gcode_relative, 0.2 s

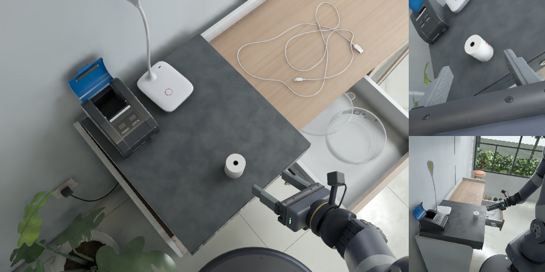R 76 -363 960, 63 -55 -54, -77 -52 -37, 77. Camera 209 -152 1833, 2 -33 -94, -100 -9 1

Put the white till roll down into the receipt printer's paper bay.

G91 G1 X8.7 Y-8.5 Z-23.9 A-6.5 B12.2 C10.9 S77.0
